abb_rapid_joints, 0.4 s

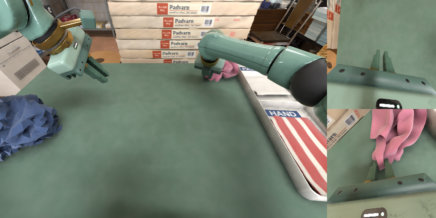R joints 107 17 -97 53 91 -86 95, 769 -210 841, 44 -24 -87, -47 -88 0, 18. L joints 103 51 -63 113 123 -104 1, 551 176 983, 32 -34 -88, -94 0 -34, 10. Torso joints 177. Base. Head 0 48. Camera 222 0 1206, 67 0 -74, 0 -100 0
T_ROB_R: MoveAbsJ [106.6,17.0,-97.4,53.3,91.2,-86.0,95.0], vmax, fine, tool0;
T_ROB_R: g_MoveTo 17.7;
T_ROB_L: MoveAbsJ [102.7,51.1,-63.1,113.2,122.6,-104.0,1.0], vmax, fine, tool0;
T_ROB_L: g_MoveTo 10.4;
Set_torso [177.2];
Set_base [0.0,0.0,0.0];
Set_head [0.1,47.9];

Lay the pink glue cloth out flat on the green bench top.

T_ROB_R: MoveAbsJ [106.5,17.0,-97.3,53.1,91.3,-86.1,94.9], vmax, fine, tool0;
T_ROB_R: g_MoveTo 8.7;
Set_base [-0.1,0.0,0.0];
Set_head [0.0,47.9];
